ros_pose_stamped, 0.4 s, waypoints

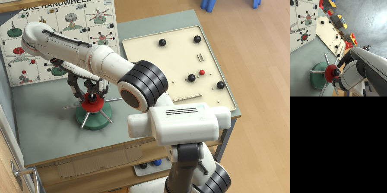R 500 223 1027, -34 2 -94, -6 -100 0, 28, tips 21 32 176, 22 101 178, 9 62 105, -14 57 94, -30 56 85. Base. Camera -352 344 2333, 51 -19 -84, -30 -95 3
pose: {position: {x: 0.4996, y: 0.2228, z: 1.0270}, orientation: {x: -0.984, y: 0.032, z: 0.174, w: 0.005}}
gripper: {position: 0.0277}
thumb: {thumb_x: 0.0208, thumb_y: 0.0324, thumb_z: 0.1764}
index: {index_x: 0.0218, index_y: 0.1008, index_z: 0.1781}
middle: {middle_x: 0.0089, middle_y: 0.0619, middle_z: 0.1052}
ring: {ring_x: -0.0142, ring_y: 0.0572, ring_z: 0.0940}
little: {little_x: -0.0302, little_y: 0.0555, little_z: 0.0847}
base: {forward: 0.0000, left: 0.0000, turn_left: 0.000}

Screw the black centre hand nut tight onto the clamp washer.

pose: {position: {x: 0.5006, y: 0.2205, z: 1.0261}, orientation: {x: -0.922, y: 0.282, z: 0.254, w: 0.080}}
gripper: {position: 0.0273}
thumb: {thumb_x: 0.0209, thumb_y: 0.0325, thumb_z: 0.1764}
index: {index_x: 0.0216, index_y: 0.1004, index_z: 0.1780}
middle: {middle_x: 0.0088, middle_y: 0.0615, middle_z: 0.1046}
ring: {ring_x: -0.0143, ring_y: 0.0573, ring_z: 0.0940}
little: {little_x: -0.0298, little_y: 0.0558, little_z: 0.0839}
base: {forward: -0.0001, left: 0.0000, turn_left: 0.000}
